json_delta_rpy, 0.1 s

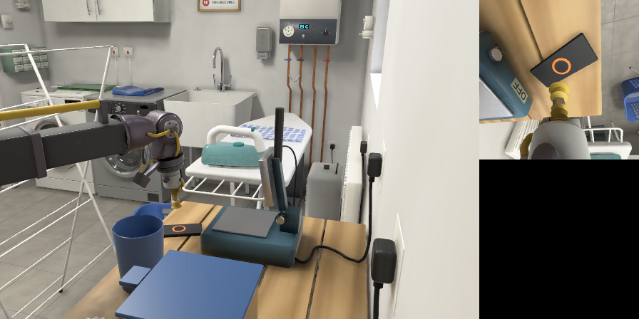R 697 -413 68, 6 -9 -99, 2 100 -9, 40. Camera -76 -790 467, 91 26 -32, 28 -96 0

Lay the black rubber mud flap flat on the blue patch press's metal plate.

{}
